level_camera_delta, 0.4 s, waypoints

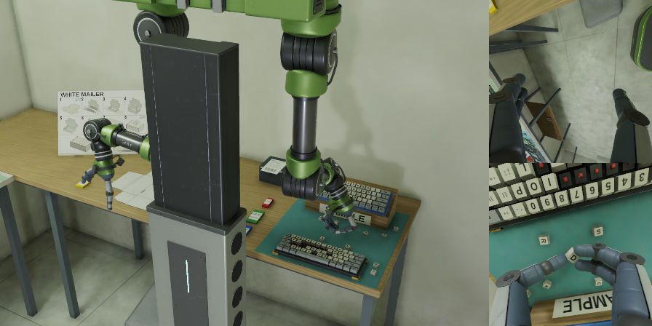R 329 1090 1548, -1 100 0, -81 -1 58, 9, tips 0 -13 128, 12 14 131, -12 13 131. L -516 957 1604, -33 93 14, 67 33 -67, 126, tips 0 75 145, 12 -74 147, -12 -74 147. Base. Camera 1933, 0 47 89, 100 0 0

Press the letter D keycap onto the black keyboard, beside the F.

R496499499501562501491t500502499i500497499m500498499 L500500500 B500500500
